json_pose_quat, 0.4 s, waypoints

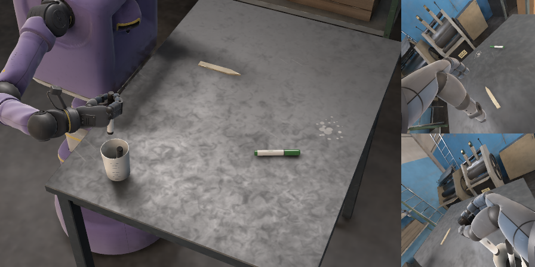R 425 -504 1276, -9 97 -24, 100 7 -6, 13, tips 16 22 106, 26 51 106, 7 51 106. L 413 -12 1356, 0 0 -100, -100 0 0, 83, tips 17 11 104, 26 -92 107, 7 -92 107. Camera 1149 -1479 2354, -30 63 -71, 91 42 -1
{"right": {"position": [0.425, -0.504, 1.276], "rotation": [0.467, -0.548, -0.565, -0.404], "gripper": 0.013, "thumb": [0.016, 0.022, 0.106], "index": [0.026, 0.051, 0.106], "middle": [0.007, 0.051, 0.106]}, "left": {"position": [0.413, -0.012, 1.356], "rotation": [0.000, 0.707, -0.707, -0.001], "gripper": 0.083, "thumb": [0.017, 0.011, 0.104], "index": [0.026, -0.092, 0.107], "middle": [0.007, -0.092, 0.107]}}

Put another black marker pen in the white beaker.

{"right": {"position": [0.442, -0.527, 1.257], "rotation": [0.484, -0.574, -0.515, -0.414], "gripper": 0.000, "thumb": [0.018, 0.038, 0.102], "index": [0.026, 0.041, 0.102], "middle": [0.007, 0.045, 0.104]}, "left": {"position": [0.414, -0.012, 1.355]}}
